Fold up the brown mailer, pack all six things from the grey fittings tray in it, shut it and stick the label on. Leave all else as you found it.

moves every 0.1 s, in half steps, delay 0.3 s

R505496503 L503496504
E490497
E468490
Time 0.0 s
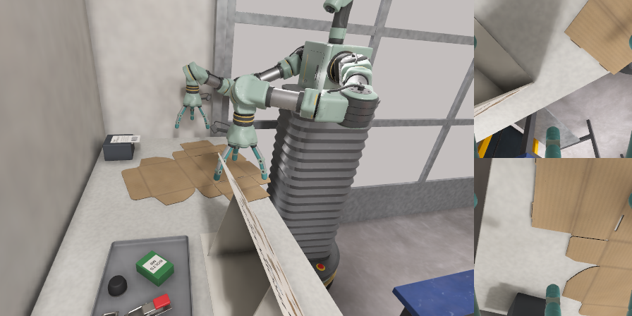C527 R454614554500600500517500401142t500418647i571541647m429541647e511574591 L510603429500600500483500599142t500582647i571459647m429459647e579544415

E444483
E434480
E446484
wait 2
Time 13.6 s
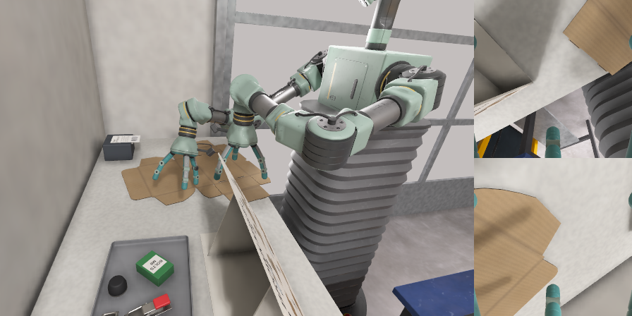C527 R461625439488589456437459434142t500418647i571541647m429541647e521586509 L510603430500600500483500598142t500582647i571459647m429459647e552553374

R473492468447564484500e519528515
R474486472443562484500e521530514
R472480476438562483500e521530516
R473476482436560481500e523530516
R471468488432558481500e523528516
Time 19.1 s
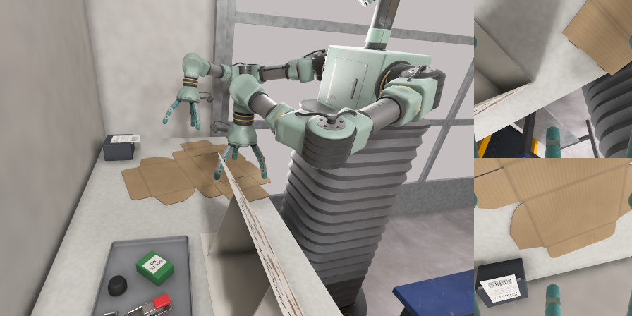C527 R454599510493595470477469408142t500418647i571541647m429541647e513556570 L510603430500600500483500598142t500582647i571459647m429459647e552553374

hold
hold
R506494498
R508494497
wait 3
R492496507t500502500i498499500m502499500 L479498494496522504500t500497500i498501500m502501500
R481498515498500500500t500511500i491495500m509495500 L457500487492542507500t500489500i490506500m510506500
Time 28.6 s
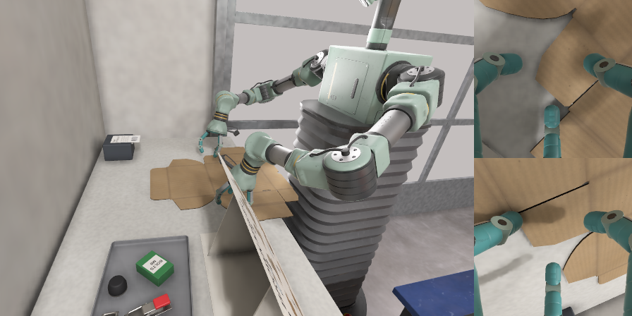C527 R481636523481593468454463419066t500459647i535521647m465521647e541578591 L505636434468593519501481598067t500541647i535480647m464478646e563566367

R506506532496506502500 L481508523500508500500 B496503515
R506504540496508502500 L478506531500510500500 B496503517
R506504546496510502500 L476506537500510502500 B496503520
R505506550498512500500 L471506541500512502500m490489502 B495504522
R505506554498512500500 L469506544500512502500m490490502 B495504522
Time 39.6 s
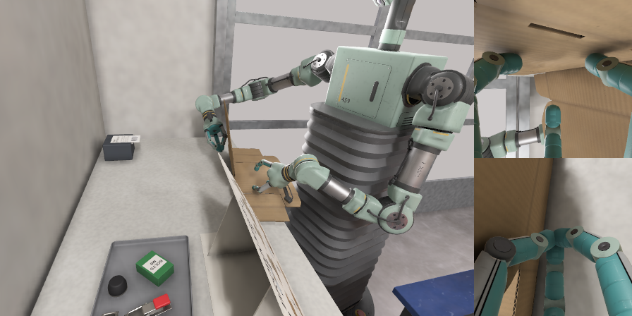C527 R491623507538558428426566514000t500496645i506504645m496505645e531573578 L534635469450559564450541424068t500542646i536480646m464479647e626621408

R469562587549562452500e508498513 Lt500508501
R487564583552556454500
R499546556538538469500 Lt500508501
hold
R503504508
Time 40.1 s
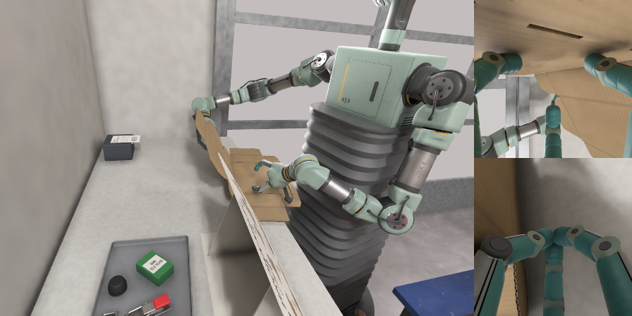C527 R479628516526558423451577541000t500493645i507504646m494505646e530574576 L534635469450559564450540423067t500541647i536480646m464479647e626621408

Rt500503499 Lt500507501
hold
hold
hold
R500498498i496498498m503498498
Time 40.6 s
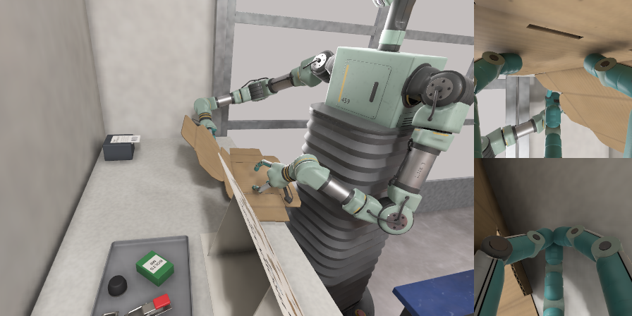C527 R479634524522567429471574560000t500493646i508504646m494505646e532573578 L534635469450559564450540423067t500541647i536480646m464479647e626621408

hold
Rt500503499
R500498498
Rm504498499 Lt500507500
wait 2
Lt500506501
Re503510494
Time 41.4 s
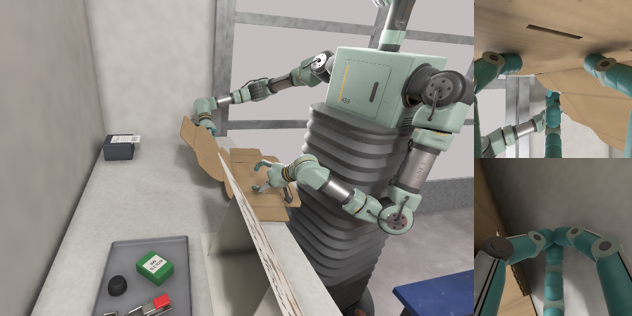C527 R478634524522567429470574560000t500493646i507504646m494505646e531574578 L534635469450559564450540423067t500541646i536480646m464479647e626621408

Re506520489
Re510530485
Rt500503499i495498498e510532483 Lt500506502
Re509532481
Re509532481
R507492521508508501500
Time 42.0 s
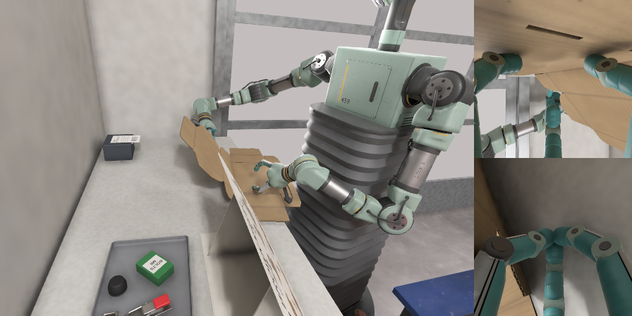C527 R478634524522567429470574560000t500493646i508504646m494505647e532576577 L533635469450559564450540424067t500541646i536480646m464479647e626621408

R513484554520518503500e541500542
R530474581530528504500t500504499e569482577
R553464586536534505500e590470596
R580462569532532504500t500504498e605476594
R603466548526524503500t500503498
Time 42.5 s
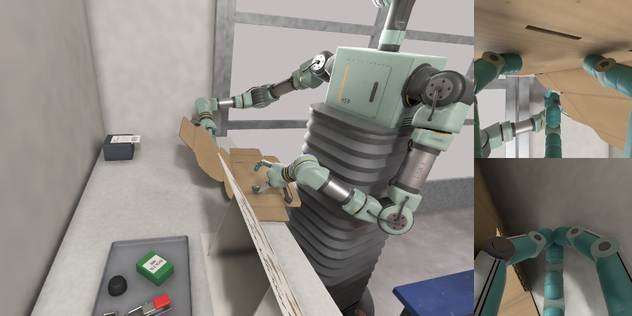C527 R479634527520569431472572564000t500493646i507504647m494505647e536581577 L533635469450559564450540423067t500540646i536480646m464479647e626621408

R621474532518518500500
R634480525516514498500
R644486525514512498500 Lt500506501
R652490526514512498500e640502536
R654496524514512498500m504497497e648514521
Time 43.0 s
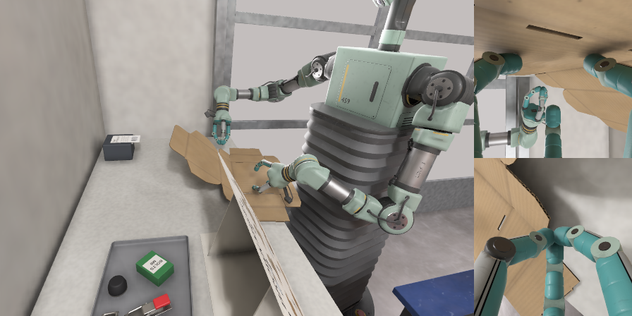C527 R494628540505583444485556581000t500494646i507505647m494506647e558576595 L534635469450559564450540423067t500541647i536480646m464479647e626621408

R654504524515514496500e652514510
R647516521515514496500
R639528518514514498500
R617540515514512498500
R590552510514512498500
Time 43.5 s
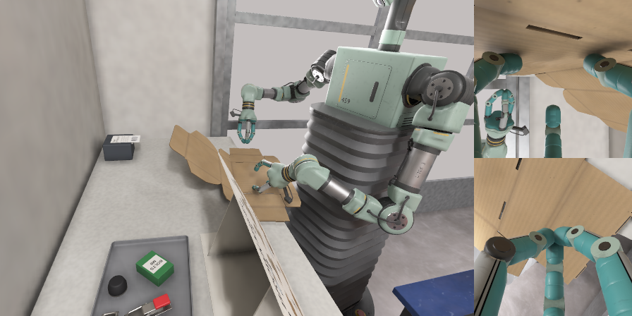C527 R523627545501588452494548588000t500494646i507505647m494506647e587578602 L534635469450559564450540423067t500541647i536480646m464479647e626621408

R556554505512512498500
R524550501m505497498e527520481
R500536498e502522486
R486520496e487518492
R478508499e476510499
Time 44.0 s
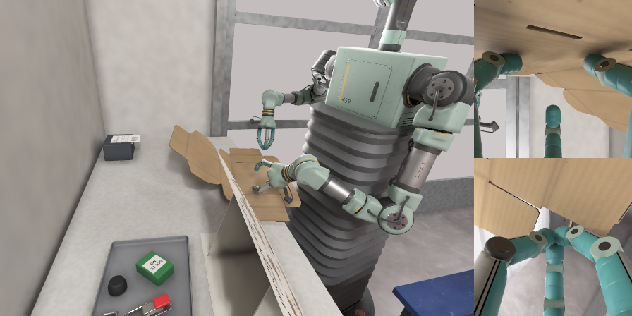C527 R546636548498592461503539592000t500494646i507505647m494506647e610578600 L534635469450559564450540423067t500541647i536480646m464479647e626621408

R464500501e461508503 Lt500506500
R449498505e447506505
R435498506e433508505 Lt500505500
R427498505e427508503
R429498503e429508501 Lt500504501
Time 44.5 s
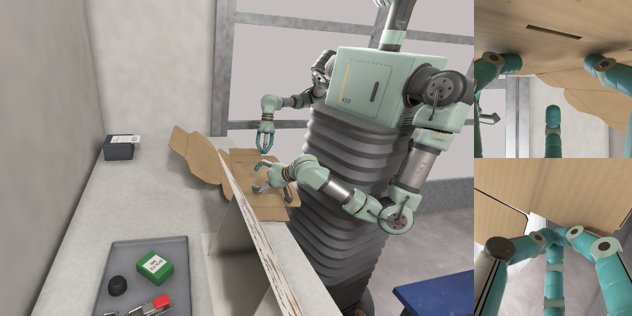C527 R543641548498593463505537593000t500493646i507504647m494505647e608581598 L533635469450559564450540423067t500541647i536480646m464479647e626621408

R445484503m504497497e443498503
R473458503e468484512
R478436497500496500500e466476516 Lt500504502
R452434482496490501500
R415442469492484501500 Lt500504502
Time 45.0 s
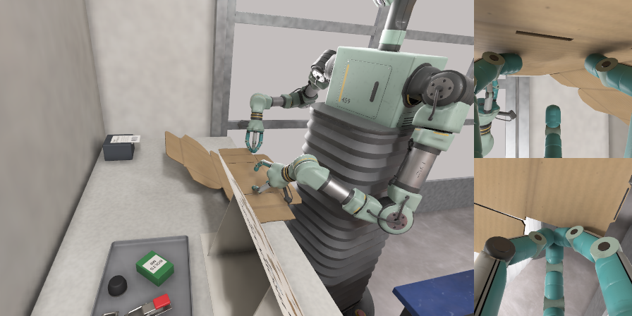C527 R530641549498593463505537593000t500493646i507504647m494505647e595582599 L533635469450559564450540423067t500542646i536480646m464479647e626621408

R388454459488482500500 Lt500503501
R377462456488480500500
R375468453488480500500e358478471
R375474453488480500500e362480460
R379482454488480500500e370486449
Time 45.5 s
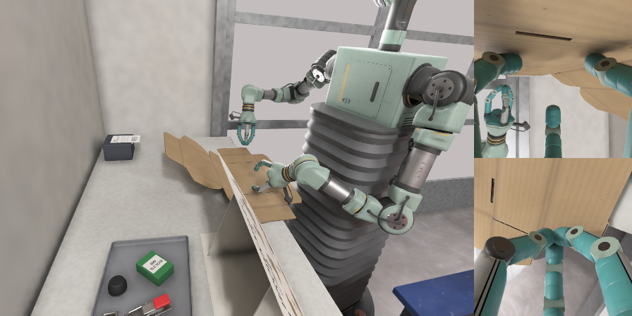C527 R517630546501591459499541591000t500493646i507504647m494505647e580578601 L533635469450559564450540423067t500541647i536480646m464479647e626621408

R379488454488482500500e377492440 Lt500504500
R383498455488482502500e383502426
R387504453484486502500e393508420
R402510451468496500500e420522419
R418516447452510496500
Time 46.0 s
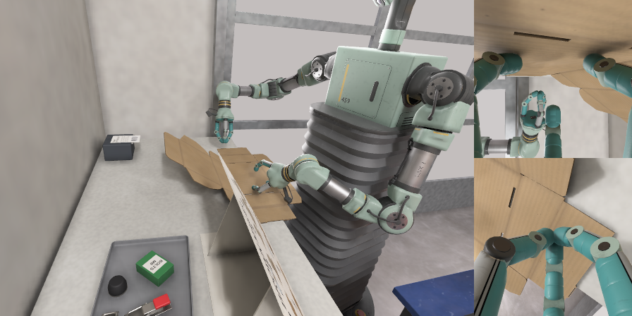C527 R492626536508588452486548586000t500493646i507504647m494505647e552574593 L533635469450559563450540423067t500541647i536480646m464479647e626621408

R441524440440520494500 Lt500504501
R462530437440522494500
R482522451456516496500
hold
R499502490
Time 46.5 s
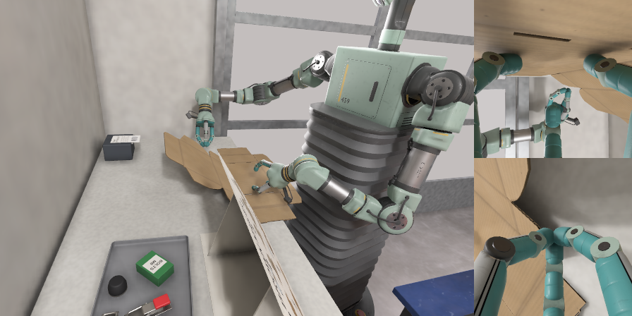C527 R472628526510573433486568572000t500493646i507504647m494505647e536579578 L533635469450559564450540423067t500541646i536480646m464479647e626621408

R502498498498502500500
hold
hold
R494500499494516483500 L504510501501502494500
R482504498485540458500 L502512498497504494500t500504501
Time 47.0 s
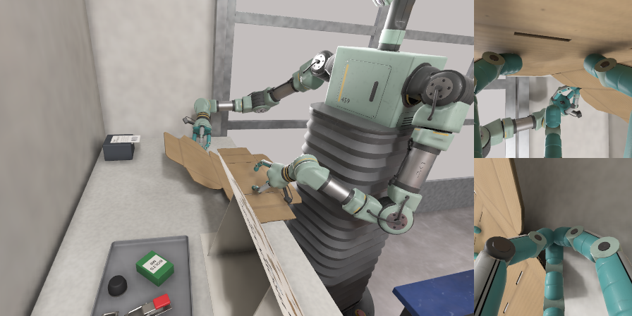C527 R469631520506559419492581558000t500493646i507504647m494505647e535585572 L533635469450559564450540423067t500541646i536480646m464479647e626621408

R471510494476564434500 L500516498495504493500
R465512493472576420500 L500522500493506491500
R473512478473572414500 L502522502493504493500t500505502
R486508454474560408500e502538454 Lt500507502
R503504430480538425500 L503520504499502494500i503503501
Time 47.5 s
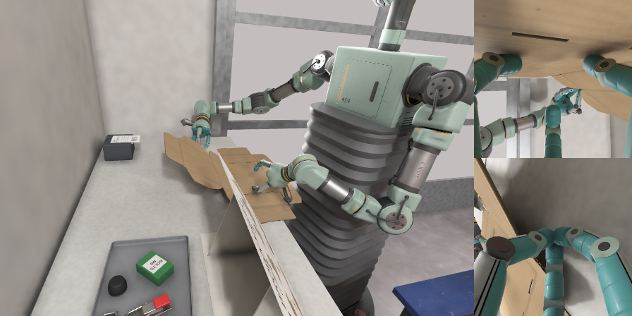C527 R466632520501553415517584552000t500493646i507504647m494505647e535587569 L533635469451560563449539423066t500540646i535479646m464479647e625620407

R515500415488514456500 Lt500509502
R520496424496490501500 Lt500510502i504504501
R519496444498470544500
R517492464497460570500m504497498 Lt500511503i505505501
R515488478494456578500
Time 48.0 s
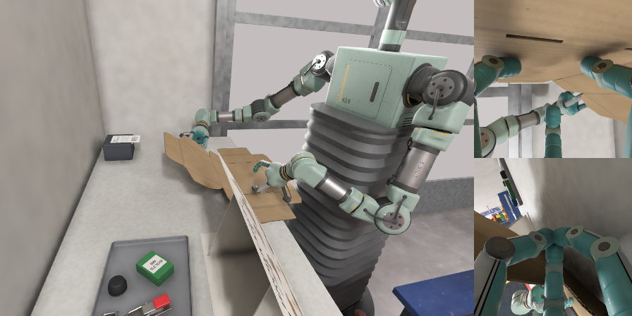C527 R463633510493540408573564523000t500493646i507504647m494505647e536594561 L533636468453563561448537423064t500537646i533477646m464479647e622620406

R516480488492456576500 Lt500512503i506506501
R517474494492454574500 Lt500512502
R523468497493450570500 Lt500512502i507506501
R530464500493448568500 Lt500513502
R540460503493444566500e484476514 Li508506501
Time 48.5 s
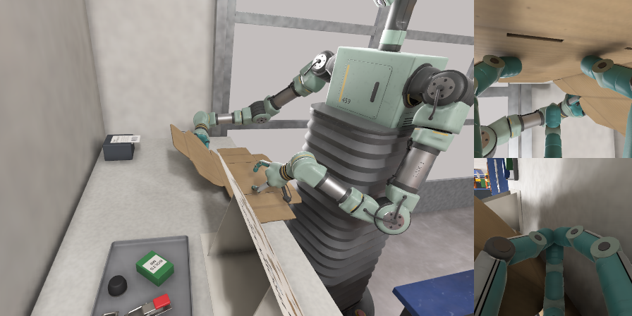C527 R467632502501537407535587535000t500493646i507504647m494505647e535594559 L533636469453563561449537423064t500538646i533477647m464479647e622620407

R554460505493440566500
R566464507497438566500 Lt500513502
R578468508502438565500 Li509506500
R586476503508440562500
R592486494513442558500 Li510506500
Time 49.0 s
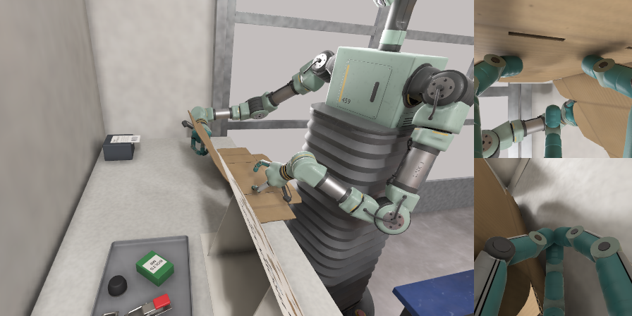C527 R474625502518537409478592533000t500493646i507504647m494505647e532590562 L533636469453563562449537423065t500539646i533479647m464479647e622620407

R593496484518448549500 Lt500513502
R590506477525458540500m505497498 Li510506500
R586514473536482521500e527504524 Li511506500
R584520471546512502500
R576524474550540484500 Lt500513501
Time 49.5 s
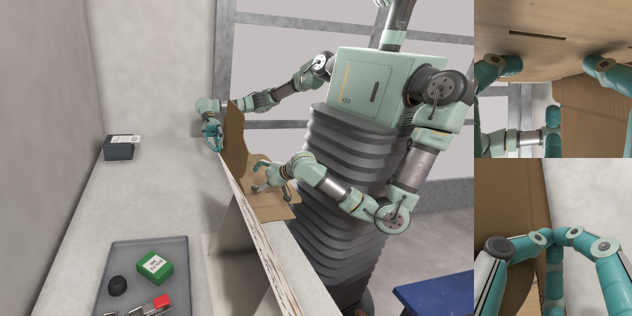C527 R491621502535554423431570519000t500493646i507504647m494505647e536586572 L533636469453563562449537423065t500540646i534479646m464479647e622620407

R565524478548558474500t500514492i482490488m517489488 Li511506501
R548522486536560472500t500524484i470483474m528481474 Li512506501
R535520492525554475500t500530478i463479464m534478464e538530501 Lt500513502
R518512498512532483500 L502522498
R502502502499504494500m530476466 Li512505501
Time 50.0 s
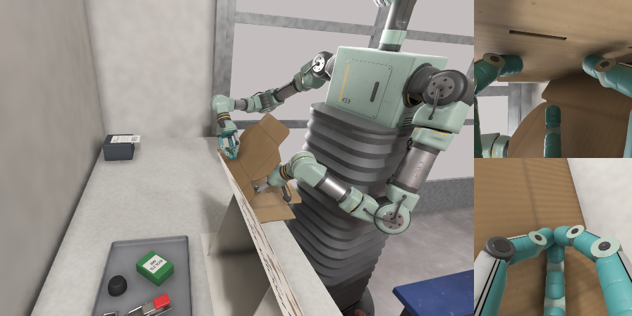C527 R506626497530575441432560543000t500494646i508504647m496506647e542588577 L533636469453563562449537423066t500540646i534480646m464479647e622620407

R483492510485476506500m524475470 Lt500512502i513505501
R461484521473454519500t500510492i476502485m504481490
R443478537458444525500t500502499i486507494m495485500
R428476545444442525500t500497502i490509498m489487504e458468495 Li513504501
R426478545443462517500t500491505i492511499m485489507e464480485 Li514504502
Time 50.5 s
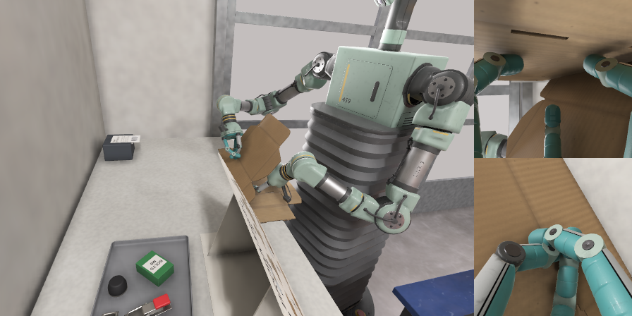C527 R509627497527578443446561557016t500510637i499484636m521507632e545590577 L533636469453562562448538423066t500541646i535480646m464479647e622620407

R429482535455490504500t500493506i490511500m486488508
R436488526471516490500t500494505i488511499m488488507
R439496520486530482500t500485508i499517505m477494512
R440508530497538475500 Li515503502
R437520548508544471500 Lt500511503
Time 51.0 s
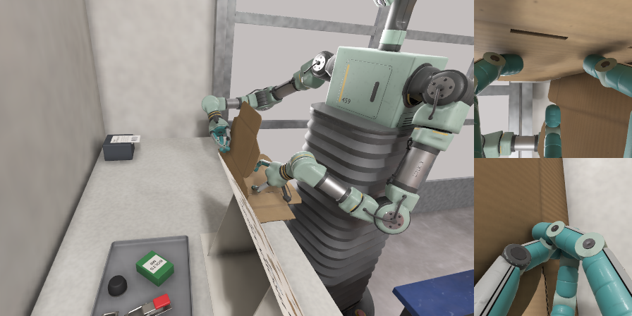C527 R496623505537561430425564517016t500511638i505485642m519508635e538584576 L533635469453563562448538423066t500540646i535480646m464479647e622620407

R450542572527554463500
R470564591551562452500 Li515503501
R489564583552554454500e517494524 Lt500512502i516503501
R499542554536536470500
Lt500512501
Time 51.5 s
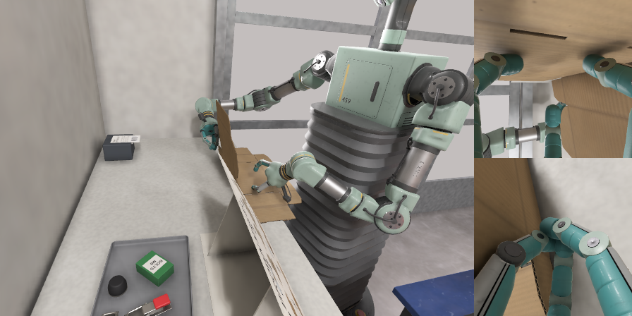C527 R483625512526554420444576533004t500501644i510489646m513505639e536584574 L533635469454563563448538423065t500540647i535480647m464479647e622619406

Rm483497507 Li516503500
Ri493512501
Rm483498507 Li517503500
R500498498500500500500i494511501
Li517503501
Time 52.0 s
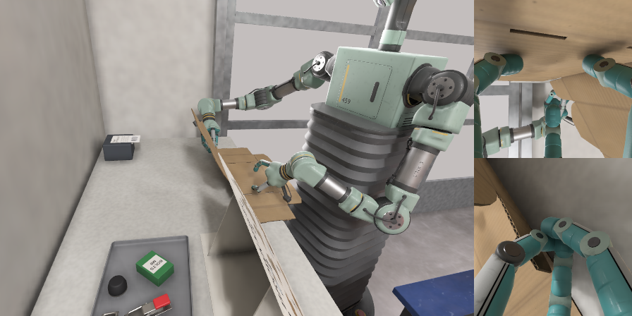C527 R482634524520567428471574561004t500501644i511490646m512505639e538583577 L533635469454563562449538423065t500540647i535480647m464479647e622620406

hold
hold
Lt500513502
R502498500t500496502 Li518502501
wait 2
Rt500498501i492508499m487497505 Lt500513501
Ri491507499m488496505
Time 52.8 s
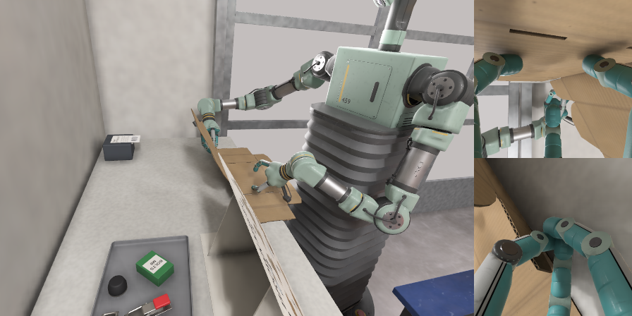C527 R482634523520567429472574561002t500499645i512492647m510506640e538583577 L533636469453563562449538423065t500540646i535480646m464479647e622620407

Rm489496504 Li519502501
Rt500499500i490506498
hold
Rm490496504
Ri489506498 Lt500513502
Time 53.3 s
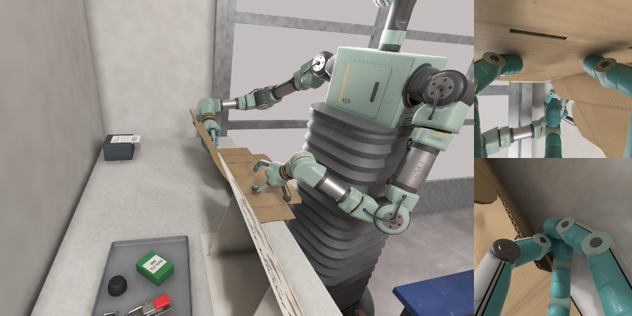C527 R482634524520567429472574561002t500499645i511492647m509507640e538583577 L533636469454563563449538423066t500540646i535480646m464479647e622620406

hold
R499498494 L502522496i520501501 B499500499
R492498485500498500500 L499522490498498498500 B497499497
R485498472 L495522479 B494498493
R481498461500496500500 L492522471498496498500 B491498490
R475498453500494500500 L486522464500494498500 B488497487
R470498442500492500500 L485522458500494498500i521501501 B487497486
R464496436500492500500 L482524456500494496500i521500501 B486497485
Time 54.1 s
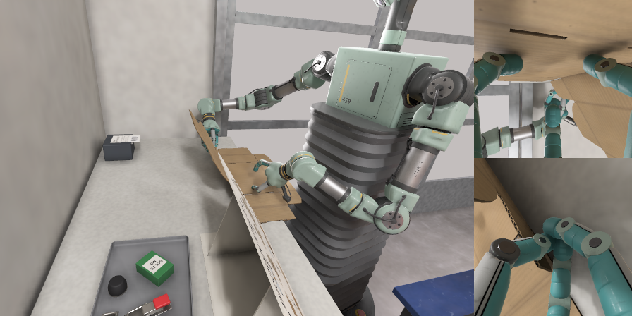C527 R482634524520567428472574561002t500499645i511492647m509506640e539583577 L533636469454563562448538423066t500540646i535480646m464479647e622620407

R462498432500492500500 L482524452500494496500t500511502i522499501 B485497484
R461498433502492500500 L482524452500492496500t500510502i522498501 B485496484
R466498438500492500500m491497504 L485524455i522497501 B487496486
R469498444 L486524461500494496500t500509502 B489497488
R472498453500496502500t500498501 L488524467i522496501 B491498490
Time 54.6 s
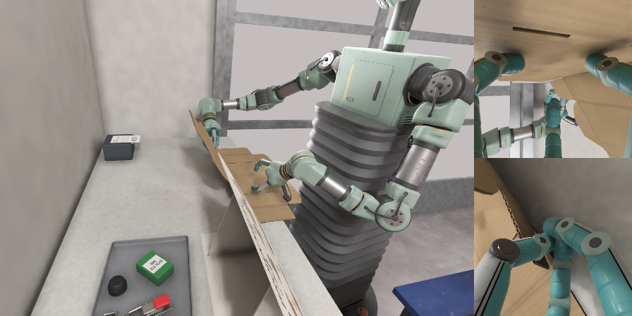C527 R483634525520567428472574561002t500499645i511492647m509506640e540583576 L533635470454563562448538423066t500542646i535482646m464479647e623618408

R479498461502496502500 L491524476502496496500t500508502i523495501 B493499492
R487496476 L496524486
L500524494
R498498494500500500500 Lt500509501i523496501
R500500498i488506498 Lt500510501
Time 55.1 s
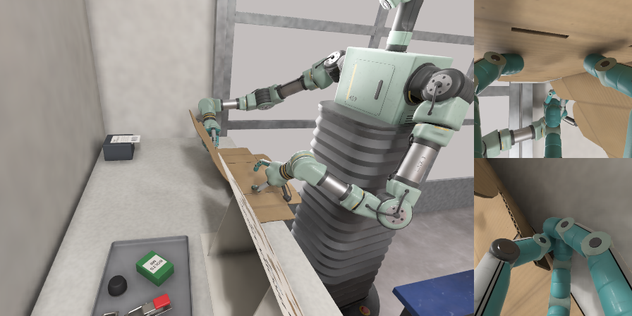C527 R483634524520567429472574561002t500499645i511492647m509507640e539582573 L533635469453563562449538423066t500541647i535480646m464479647e623617408

Lt500511501
Lt500512501i523498501
Ri489506498m490498504
Rt500497501 Lt500513502
Lt500513502i523498501
Rt500498500i488506497m491498504 Li524499501
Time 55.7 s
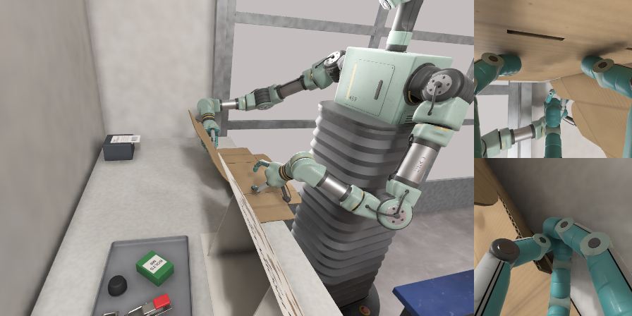C527 R482634523520567429472574561002t500498645i511491647m509506640e539581572 L533636469454563563449539423065t500538646i535478646m464479647e623617408

Lt500514501
hold
Rt500498501
hold
R512506504502502496500t500496501i492502498m493503504 L502498498500500500500
R528520515504508488500t500491502i497505499m488506505 Lt500514502
R551518523504512484500t500486503i502509500m483509506
R575496526502514488500t500485503i504511501m483509505 Lt500504500i509501500m503502499
R592472518500516492500t500486503m487501503 L508508500t500486497i483509495m517510495
R600458500496524490500t500492501i500509500m492497501e604536583 Lt500472493i466518487m530518488
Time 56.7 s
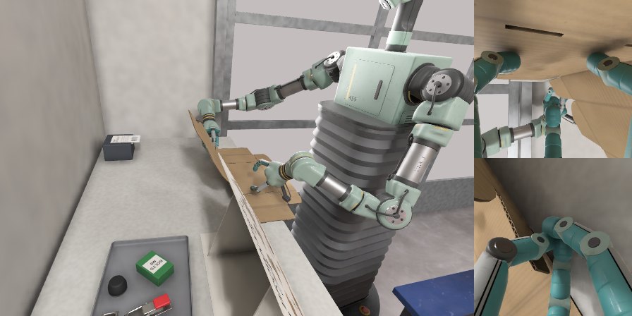C527 R483636524521567429474574562003t500497644i512490646m506508641e540582573 L532635469454562563449539424072t500546647i539479648m464479647e623617408

R597456476498538482500t500497501m496495501e607544563 Lt500464488i457523478m536521480
R587458448505556474500t500501500e603554535 Lt500506502i509493503m486492504
R570464428507572468500t500503500i500502500m500498500e596564508 Li523486509
R552472411505584464500t500502499i498501499m500498499e587574476
R532484407497588464500t500506497i492497496m506494496e577584448
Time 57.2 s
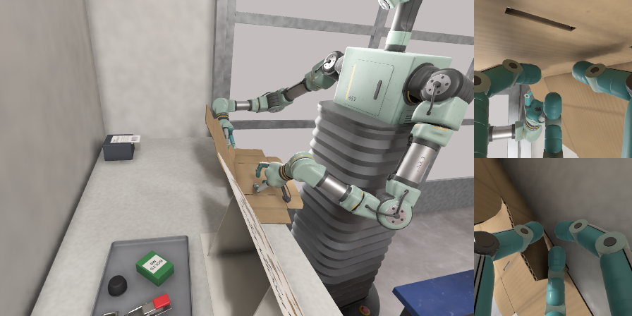C527 R499632526516566426490575565018t500480647i513504647m487511646e558589588 L533636469454563563449539424016t500523641i512494638m490494637e624617408

R514496406487584468500t500508496i487493493m511492494e572590422 Lt500502499
R496508412479574473500t500510495i485492491m513490492 Li502499500
R486520422478562481500t500509495i487493491m512491492 Lt500503499
R478526435482550488500t500507497i490496494m509494495
R475528447488538492500t500504498i492497495m507496496
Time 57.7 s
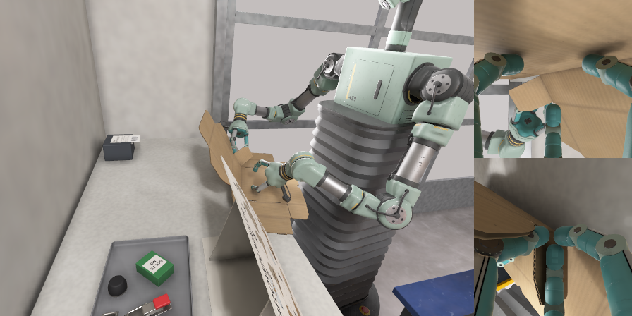C527 R508628510490566425542571557004t500489644i507503643m492507643e576604584 L532635469454563563449539423064t500540647i535480647m465480647e624617408

R485516474494522488500t500503499i494498496m505497497 Lt500502501
R508490510498502482500t500494504i507506504m492504505
R521468551503490470500m491504506 L504484500
R518458584509488458500m490505506 L508454498t500502501
R520468595513494452500m492503504e446438577 L520432504498508506500t500500501
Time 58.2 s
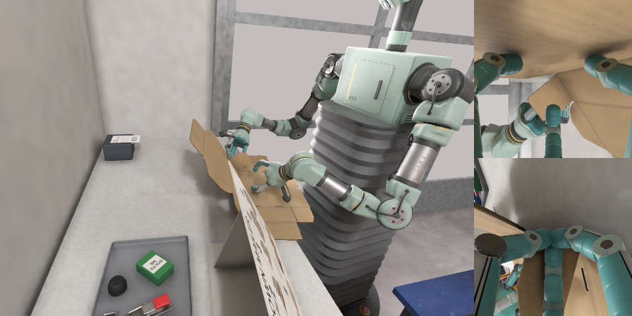C527 R503632498470559425565570530000t500491643i506502643m495504642e584615568 L532635469454563563449539423066t500541645i535480646m464480647e623617408

R538490579513500458500m496501501 L539430521494526516500
R561510558511504466500m501499499 L559444541489542526500t500498500
R575522542509508474500m503499498 L575456554487554532500
R573522522509512476500i501500500 L583464562487558534500
R560514485509518474500t500499500 L586472564487560536500
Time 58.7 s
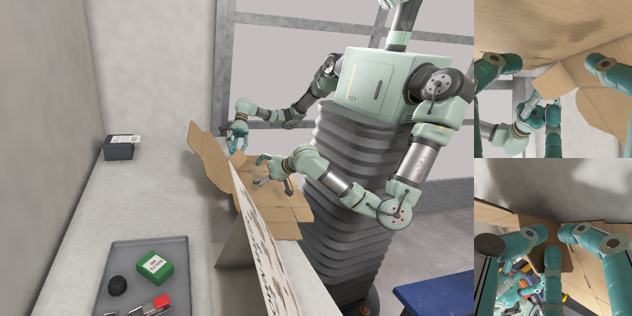C527 R508628512490568427579550535016t500485647i512507646m484509649e577606581 L535627470455562564444536425066t500542647i535480646m464480647e622616405

R541506453511524472500e499520470 L588482566489556534500
R524502429511528470500e479526449 L588492564491548528500
R510504420513530470500e465526439 L583508560494534520500
R502510418513530470500e455516443 L571526556
R498514430511524474500e455506457 L551542545
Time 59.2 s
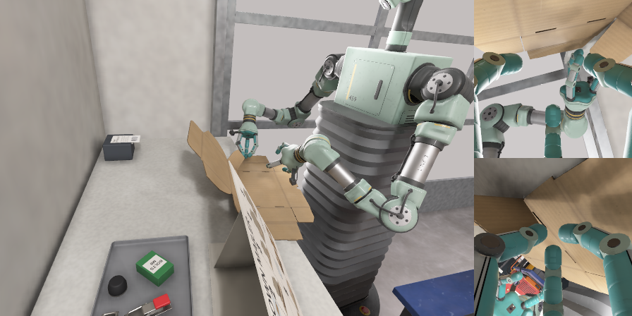C527 R521632515497573432590532530015t500485647i513507646m487508647e584606585 L551621482467559574414514451066t500541647i535480646m464480647e622613400

R497522454506516484500e471500477 L525554531
R501530478e488500494 L502558514
R500534492t500500499e500500502 L488552504
R502530498e504500504 L484536498
L490518496
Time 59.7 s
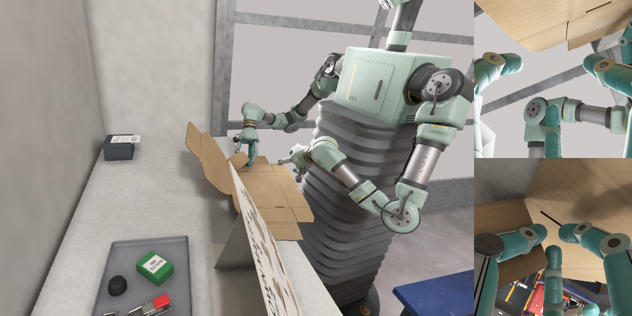C527 R521635500499579438598512514015t500485647i513507646m487508647e577609575 L564626493473559576407505464066t500541647i535480646m464480647e627616403

Ri506502503
Rt500500501i508503504
Ri510503505 L500500498
Ri512504505
Ri513504505
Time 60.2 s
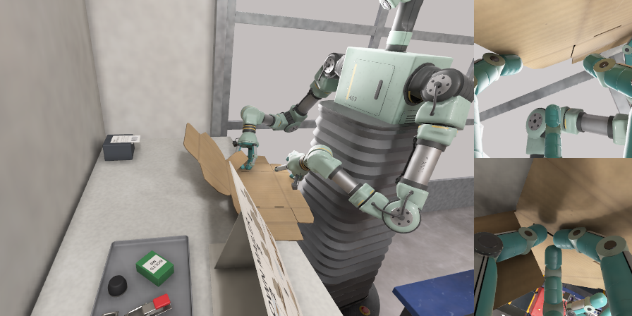C527 R521639500499579439599511512010t500485646i506505643m487508647e576609576 L562633493474559576407505464066t500541647i535479646m464480647e629617404

Rt500499500i515504506 Li501501501
Ri516505506
Ri518505506 L500500500i502502501
Ri519505507 Li502502500
R504510496i520506507
Ri521506507 L500498500
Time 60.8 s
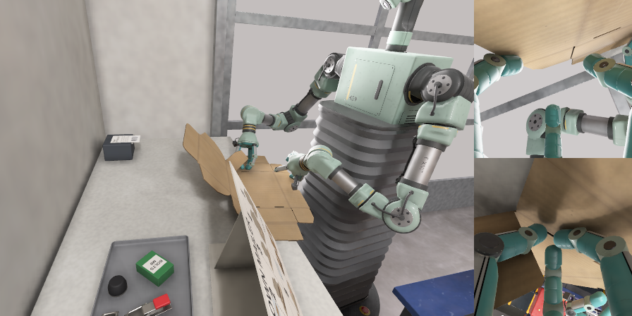C527 R521639500499579439599511512011t500484647i507506644m487508647e576608576 L562634493474559576407505464065t500541647i534479647m464480647e629617404

Ri523506507 Li503501500
Ri524507507
Ri525507508 L500496498
Ri526508508 L500478494
R504510496t500501500i527508508 L502456488498502500500t500497500i498502500m503502500
R504502496i528508508 L503448458494508502500t500490500i495502500m509505500
